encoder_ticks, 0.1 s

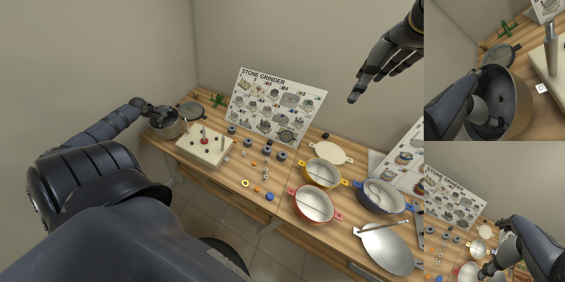R joints 105 15 -72 91 -111 101 -110, 551 4 482, 0 0 -100, 100 0 0, 96, tips 15 -12 123, 21 106 124, 4 106 125, -13 107 122, -28 104 102. L joints -24 56 24 88 55 -49 6, 407 623 65, -1 0 -100, -94 -34 1, 96, tips 18 4 123, 25 -131 107, 7 -130 109, -12 -130 105, -33 -130 74. Torso joints 770. Base. Head 40 52. Camera 109 51 675, 48 40 -78, 64 -77 0
3245,2222,1227,3081,782,3201,797,96,15,-12,123,21,106,124,4,106,125,-13,107,122,-28,104,102,1769,2680,2327,3047,2679,1494,2117,96,18,4,123,25,-131,107,7,-130,109,-12,-130,105,-33,-130,74,770,0,0,2048,2503,2635

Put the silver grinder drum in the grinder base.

3244,2225,1228,3086,783,3201,799,96,15,-12,123,21,106,124,4,106,125,-13,107,122,-28,104,102,1756,2682,2346,3066,2677,1485,2126,96,30,57,78,29,-145,93,5,-154,88,-18,-139,98,-31,-126,81,771,0,0,2048,2503,2635
